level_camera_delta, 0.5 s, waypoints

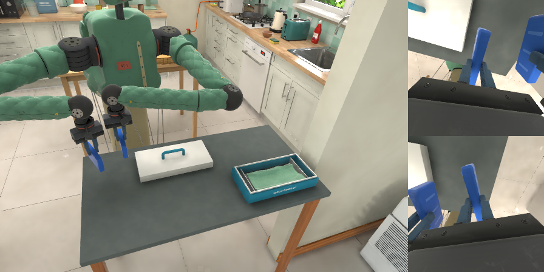R -429 721 815, 0 100 0, -76 0 -65, 21. L -336 721 910, 0 100 0, -92 0 -40, 21. Base. Camera 876, 3 61 79, 100 -4 0

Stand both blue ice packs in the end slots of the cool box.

R692491488500513500480 L689488492500502500480 B500500500
